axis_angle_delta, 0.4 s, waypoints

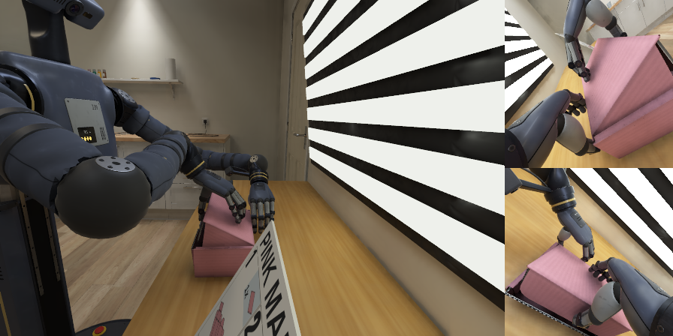R 447 -10 109, 1 0 -100, 100 5 1, 88, tips 14 -4 124, 21 102 125, 4 96 125, -13 93 122, -27 93 108. L 545 59 47, 1 -26 -97, -4 97 -26, 62, tips 15 -9 124, 21 -85 126, 4 -86 125, -13 -86 122, -27 -88 109. Base. Camera 523 -605 376, 1 98 -22, 100 -1 2

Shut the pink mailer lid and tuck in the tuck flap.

right position: -0.1 0.0 -1.0; rotation: 0.01 -0.98 0.17 0.6; gripper: 7.3; thumb: 0.1 1.0 0.1; index: 0.0 -0.3 0.1; middle: 0.0 -0.3 0.1; ring: 0.0 0.0 0.0; little: 0.0 0.1 0.0
left position: 0.1 0.0 -0.1; rotation: -0.57 -0.42 -0.70 0.6; gripper: 6.2; thumb: 0.0 0.0 0.0; index: 0.1 0.0 0.0; middle: 0.0 0.0 -0.1; ring: 0.0 0.0 0.0; little: 0.0 0.0 0.0
base: 0.0 0.0 0.0
